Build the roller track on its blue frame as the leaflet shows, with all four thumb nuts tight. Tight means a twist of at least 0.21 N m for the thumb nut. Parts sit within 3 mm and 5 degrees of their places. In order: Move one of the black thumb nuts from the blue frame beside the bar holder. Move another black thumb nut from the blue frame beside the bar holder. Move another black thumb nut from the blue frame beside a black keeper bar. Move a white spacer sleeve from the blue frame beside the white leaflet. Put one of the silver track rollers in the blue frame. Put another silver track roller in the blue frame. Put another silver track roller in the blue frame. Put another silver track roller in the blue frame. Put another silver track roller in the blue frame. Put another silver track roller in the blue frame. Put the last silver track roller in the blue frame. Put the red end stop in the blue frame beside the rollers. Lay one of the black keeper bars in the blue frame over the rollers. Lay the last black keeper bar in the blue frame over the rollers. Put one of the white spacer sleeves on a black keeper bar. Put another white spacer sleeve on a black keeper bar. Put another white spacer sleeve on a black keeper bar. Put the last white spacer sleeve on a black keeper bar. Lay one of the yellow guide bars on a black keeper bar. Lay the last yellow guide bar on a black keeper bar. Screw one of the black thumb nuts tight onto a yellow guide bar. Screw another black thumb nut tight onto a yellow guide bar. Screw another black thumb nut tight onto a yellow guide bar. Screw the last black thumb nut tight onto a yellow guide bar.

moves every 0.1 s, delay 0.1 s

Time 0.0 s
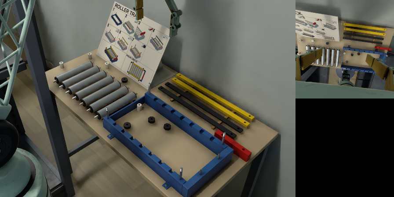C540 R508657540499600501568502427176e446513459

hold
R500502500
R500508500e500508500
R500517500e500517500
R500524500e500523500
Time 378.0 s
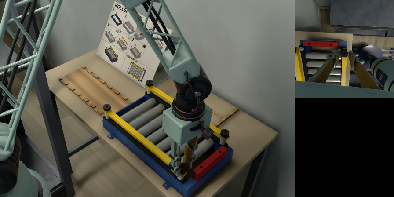C540 R528714418501600501425502434038e463531405

R500500500500459500500
R501500500500459500500
R501500500500459500500
R500500500500459500500
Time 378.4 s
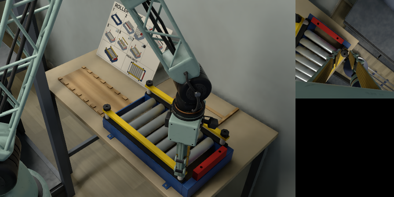C540 R528714418500600502484502401038e463531405

R500500500500459500500
R500500500500459500500
R500500500500459500500
R499500500500459500500
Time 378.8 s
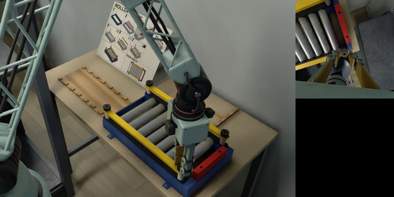C540 R528714418499600502536502407038e463531405

R499500500500459500500
R500500500500459500500
R500500500500459500500
R500499500500459500500
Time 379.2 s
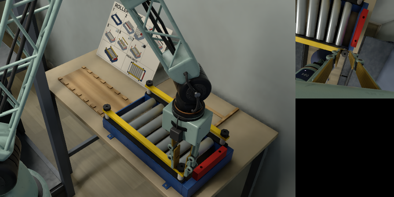C540 R527714418498600501582502443038e463531405

R500500500500459500500
R500500500500459500500
R500501500500459500500
R500500500500459500500
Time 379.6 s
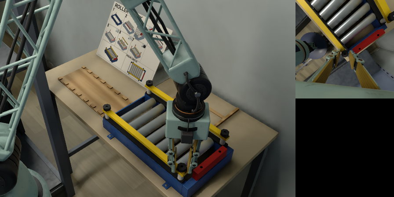C540 R527714418498600500600502508038e463531405

R500500500500459500500
R500500500500459500500
R500500499500459500500
R500500499500459500500
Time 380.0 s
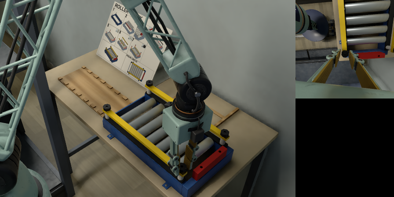C540 R527714417499600499582502557038e463531405

R500500500500459500500
R500500501500459500487
R500500500500468500500
R500500500500481500500
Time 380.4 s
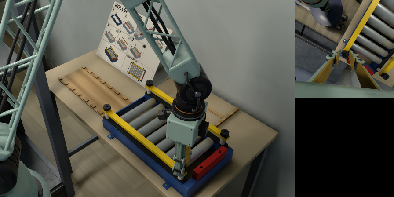C540 R527714417499600498536502593036e463531405

R500500500500492500500
hold
hold
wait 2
R499500499500517500500
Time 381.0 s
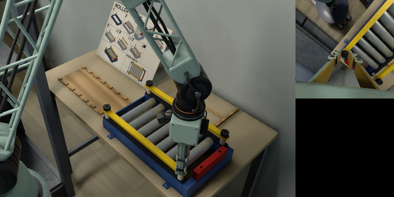C540 R527714417500600498525502597029e463531405

R499500499500534500500
R499500499500541500500
R499500500500541500500
R499500500500542500500
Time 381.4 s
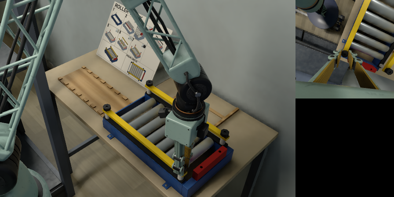C540 R527714418499600498559502581029e463531405

R499500500500542500500
R499500500500542500500
R499500500500542500500
R499500499500542500500
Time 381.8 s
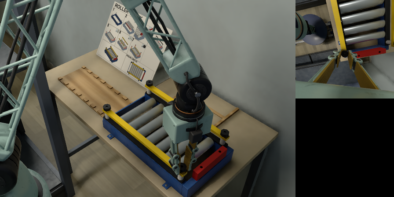C540 R527714418498600499597502525029e463531405

R499500499500542500500
R499500499500542500500
R500500499500542500500
R500500499500542501500
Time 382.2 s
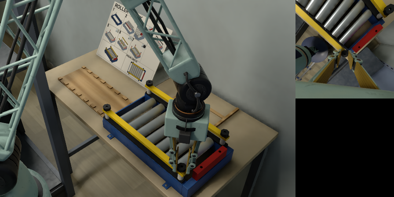C540 R527714418498600500596502473029e463531405

R500500499500542501500
R500500499500542500500
R500500499500542500500
R500500499500542500500
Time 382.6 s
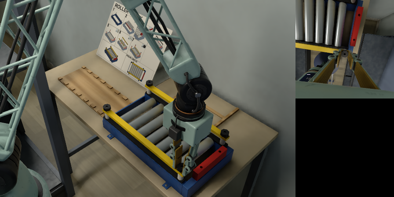C540 R528714418499600502564502423029e463531405

R500500499500542501500
R500500499500542501500
R500500499500542500500
R500500500499542500500
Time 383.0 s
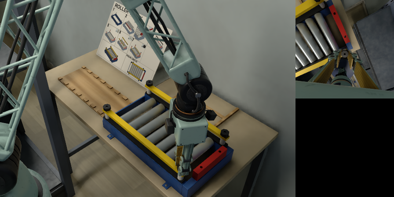C540 R528714418499600502509502400029e463531405

R500500500499542500500
R500500499500542500500
R500500499500541500500
R500500500500541500500
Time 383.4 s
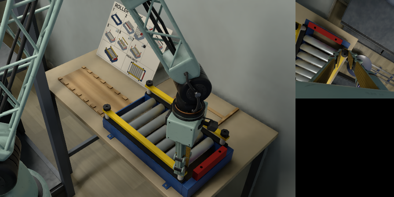C540 R528714418501600502450502413029e463531405

R500500500500541500500
R499500500500541500500
R499500500500541500500
R499500499500541500500
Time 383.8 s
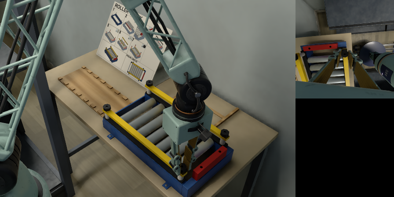C540 R528714418502600501407502464029e463531405

R499500499500541500500
R500500500500542500500
R500500500500541500500
R500500500500541500500
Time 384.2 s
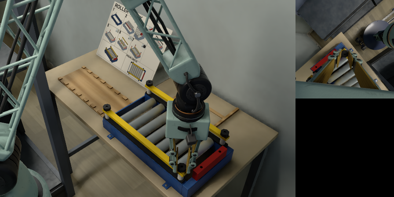C540 R528714417502600500401502516029e463531405

R500501499500541500500
R500500500500541500500
R500500500500541500515
R500500500500533500509
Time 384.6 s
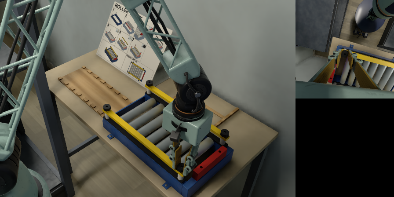C540 R528714417501600499433502574029e463531405

R500500500500519500500
R500500500500508500500
hold
hold
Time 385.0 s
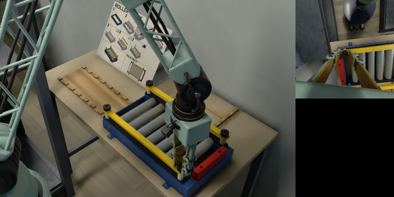C540 R527714417501600499454502589038e463531405

hold
hold
R500500500500483500500
R500500500500466500500
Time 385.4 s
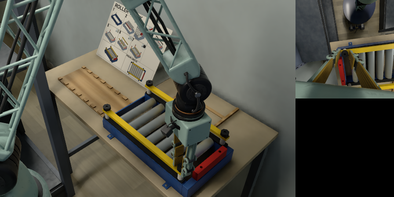C540 R528714417501600499447502585038e463531405

R500500500500458500500
R500500500500457500500
R500500500500458500500
R500500500500458500500
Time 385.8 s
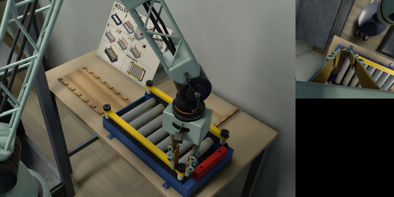C540 R528714417502600499411502545038e463531405

R500500500500458500500
R500500500500458500500
R500500500500458500500
R500500500500458500500
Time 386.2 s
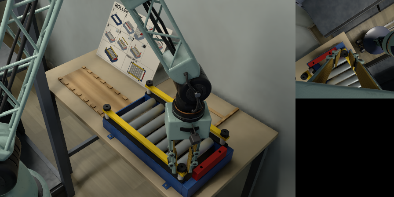C540 R528714418502600500401502486038e463531405

R500500500500458500500
R500500500500458501500
R500500500500458501500
R500500500500458500500
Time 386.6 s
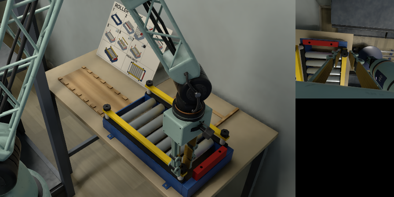C540 R528714418501600501428501431038e464531405

R499500499500458500500
R499500500500458500500
R500500500500459500500
R500500500500458500500
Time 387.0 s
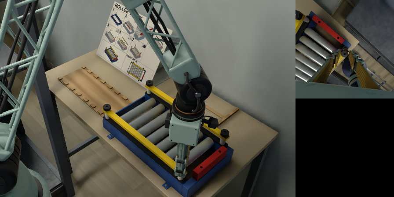C540 R527714418500600502489502401038e463531406

R500500500500458500500
R500500500500458500500
R500500500500458500500
R500500500500458500500
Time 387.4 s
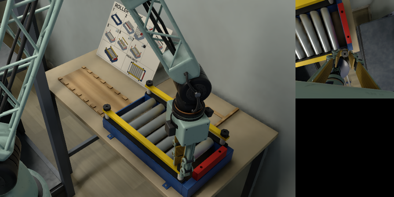C540 R527714418499600501549502413038e463531406

R500500500500459500500
R500500500500459500500
R500500500500458500500
R500500500500458500500
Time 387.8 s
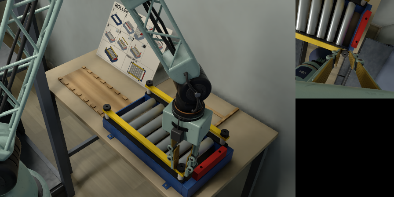C540 R527714418498600500586502450038e463531406

R500500500500458500500
R501500500500458500500
R501499500500458500500
R500499500500458500500
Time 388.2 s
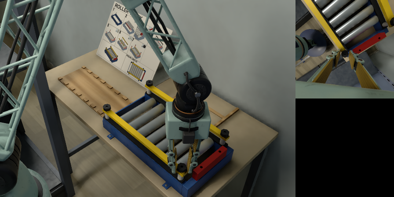C540 R527714418498600499600502509038e463531406

R500500500500458500500
R500501500500458500500
R500500500500458500500
R499500500500458500500
